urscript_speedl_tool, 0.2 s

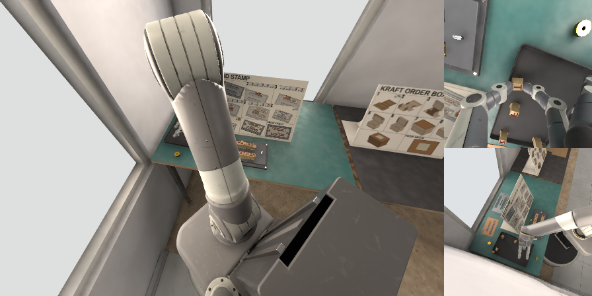R -118 636 566, 0 100 0, -100 0 -5, 17, tips 0 -22 176, 30 124 157, 0 18 179, -30 125 157. Base. Head -42 54. Camera 679, 0 81 59, 100 0 0

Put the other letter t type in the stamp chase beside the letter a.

speedl(in_tool([0.000, 0.000, -0.060, 0.00, 0.00, 0.00]), a=5)
rq_move(252)
set_thumb([0.000, 0.019, -0.011])
set_index([0.000, -0.016, 0.011])
set_middle([0.000, -0.033, -0.015])
set_ring([0.000, -0.011, 0.008])
set_base([0.000, 0.000, 0.00])
set_head([0.00, 0.00])
